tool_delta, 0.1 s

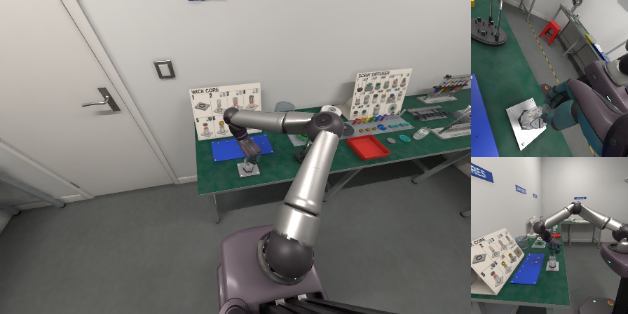R 80 627 480, 0 100 0, 73 0 -69, 14, tips 15 32 124, 23 62 125, 6 60 124, -10 41 60, -22 40 54. Base. Head -9 52. Camera 1517, 0 79 62, 100 0 0

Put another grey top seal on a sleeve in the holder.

R500501502501500489486t500504499i500499500m500498500r500500500l500500500
